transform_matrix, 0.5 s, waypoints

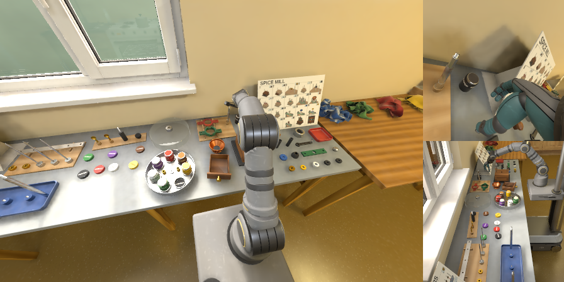R 591 -166 109, -1 0 -100, 61 -79 -1, 55, tips 12 5 105, 18 73 105, 3 73 105. Base. Camera 16 143 636, 64 -13 -75, -20 -98 0
matrix: 0.791 0.612 -0.006 0.591 0.612 -0.791 0.003 -0.166 -0.002 -0.006 -1.000 0.109; gripper: 0.055; thumb: 0.012 0.005 0.105; index: 0.018 0.073 0.105; middle: 0.003 0.073 0.105
base: 0.000 0.000 0.000

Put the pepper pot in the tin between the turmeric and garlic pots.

matrix: 0.264 0.965 0.001 0.684 0.965 -0.264 -0.001 -0.178 0.000 0.001 -1.000 0.091; thumb: 0.013 0.005 0.105
